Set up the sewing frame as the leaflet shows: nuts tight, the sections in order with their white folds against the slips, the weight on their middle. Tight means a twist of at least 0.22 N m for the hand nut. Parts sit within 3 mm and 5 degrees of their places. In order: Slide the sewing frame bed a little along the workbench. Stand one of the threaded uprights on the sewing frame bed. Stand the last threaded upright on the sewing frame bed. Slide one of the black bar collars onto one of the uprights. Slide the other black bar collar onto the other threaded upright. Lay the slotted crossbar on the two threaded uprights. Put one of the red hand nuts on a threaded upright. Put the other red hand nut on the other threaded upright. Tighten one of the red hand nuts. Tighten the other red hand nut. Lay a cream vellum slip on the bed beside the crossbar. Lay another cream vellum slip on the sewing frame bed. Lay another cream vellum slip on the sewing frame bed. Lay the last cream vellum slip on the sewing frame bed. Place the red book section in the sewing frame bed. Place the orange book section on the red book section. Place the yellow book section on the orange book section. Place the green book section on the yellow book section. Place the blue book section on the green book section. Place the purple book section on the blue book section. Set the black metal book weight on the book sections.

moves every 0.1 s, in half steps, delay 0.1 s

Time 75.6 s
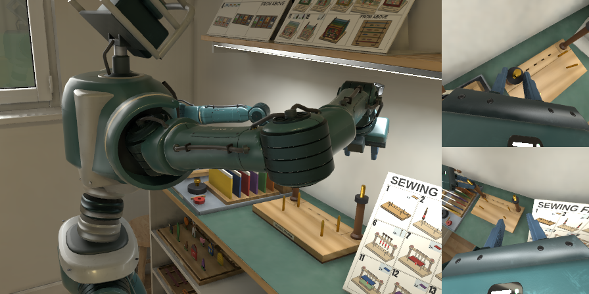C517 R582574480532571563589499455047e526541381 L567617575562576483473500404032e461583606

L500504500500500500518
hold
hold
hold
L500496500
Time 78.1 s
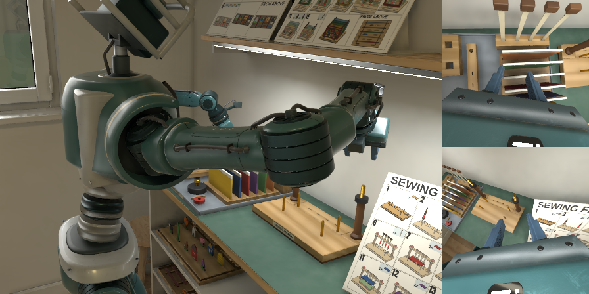C517 R582574480532571563589499455047e526541381 L517619622552585511523498403046e414567616

L430544570499478504500
L433546565501480506500
L438552559500482507500
L448550549499484504500
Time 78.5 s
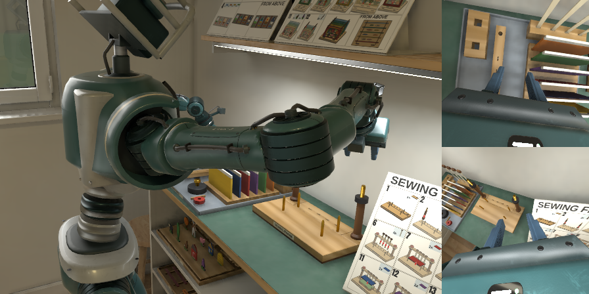C517 R582574480532571563589499455047e526541381 L502628637546587518539499408046e405561614

L467542530500490503500
L486530512
L496518502
hold
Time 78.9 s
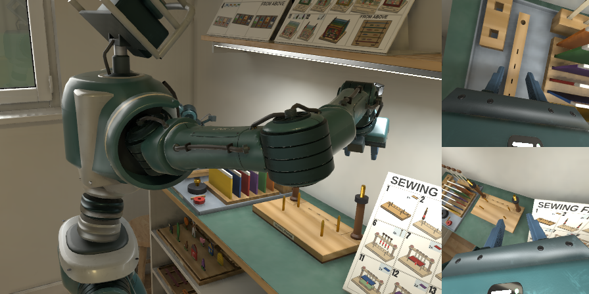C517 R582574480532571563589499455047e526541381 L494637644542588521546500411046e404561614

L500498500500498500500
hold
hold
L503510500
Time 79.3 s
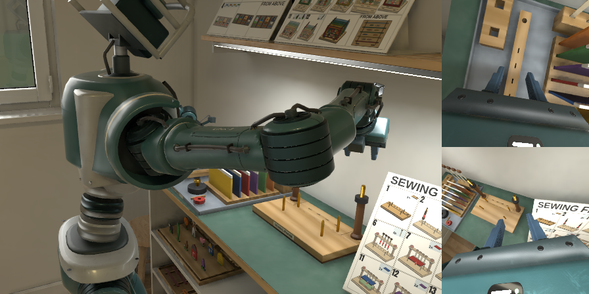C517 R582574480532571563589499455047e526541381 L494638644542588522546500411046e404561614

L501522498
L498538499
L498546499502500501500
L501542498
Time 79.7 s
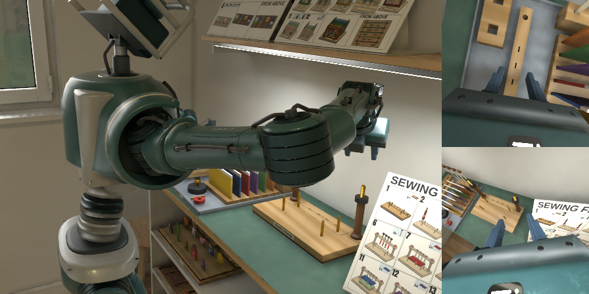C517 R582574480532571563589499455047e526541381 L494643644542588522546500411046e405563614

L500528500
L498514499
hold
hold
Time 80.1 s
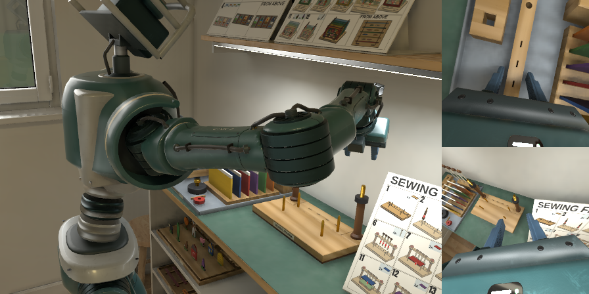C517 R582574480532571563589499455047e526541381 L494649644542588522546500411046e407566615

L500500500500500500460
L500500500500500500460
L500500500500500500460
hold
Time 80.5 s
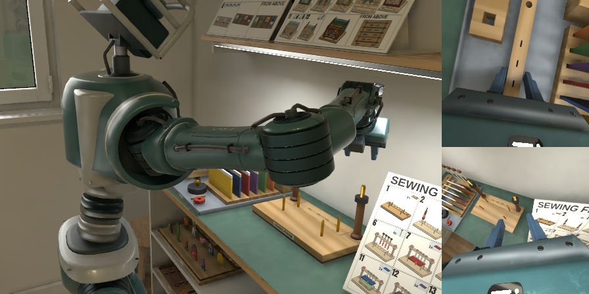C517 R582574480532571563589499455047e526541381 L494649644542588522546500411032e407566615

hold
hold
L502498501
L502492501
L502482501
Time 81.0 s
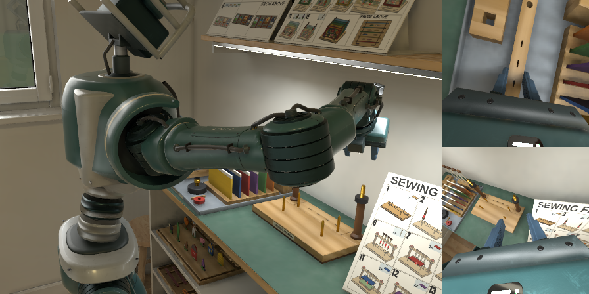C517 R582574480532571563589499455047e526541381 L494649644541588522546500411029e407566615

L500474500
L500470500
L500474500
L499480502
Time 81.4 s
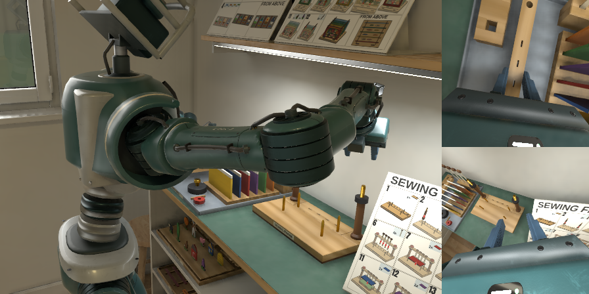C517 R582574480532571563589499455047e526541381 L494644644542588522546501411029e406564614

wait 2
L501500498
hold
L501496498
L501486498500502500500
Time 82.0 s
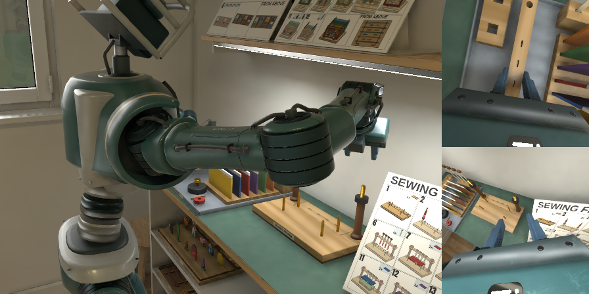C517 R582574480532571563589499455047e526541381 L494642644541588522546501411029e405563614

L502472497500504500500
L504450488500512500500
L508428479500520500500
L510414467500526500500
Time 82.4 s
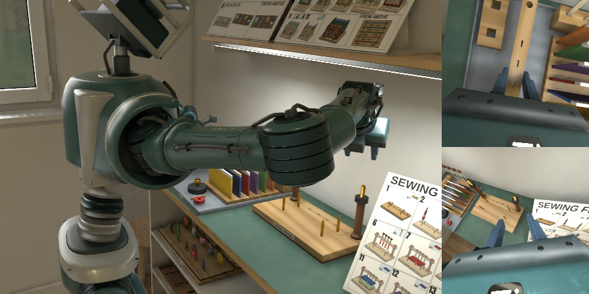C517 R582574480532571563589499455047e526541381 L495636643542588520542500409029e403560614

L507410455500530500500
L504424438498530499500
L506438422498528499500
L519454414498526499500
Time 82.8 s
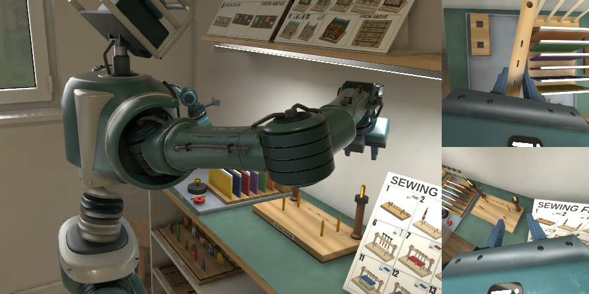C517 R582574480532571563589499455047e526541381 L496617633546588511522500402029e399554612

L533464410500528500500
L543470410500528500500
L547472408498528499500
L549472409498526499500e555540517
